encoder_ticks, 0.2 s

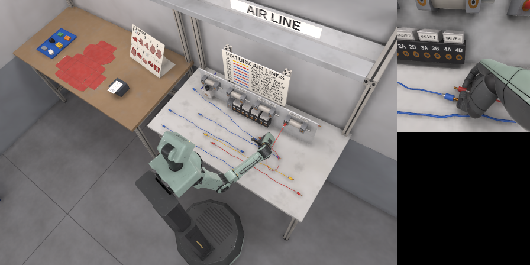R joints 10 14 88 33 -67 -1, 680 49 -2, 2 53 -85, 100 -4 0, 1, tips 23 41 128, 25 68 130, 8 54 79, -14 51 70. Torso joints 698. Base. Camera -129 -599 1925, 24 46 -86, 73 -67 -15
2164,2213,3044,2425,1283,2041,1,23,41,128,25,68,130,8,54,79,-14,51,70,698,0,0,2048

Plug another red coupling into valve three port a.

2164,2212,3042,2426,1285,2040,1,23,44,127,25,65,129,8,54,79,-14,51,69,698,0,0,2048
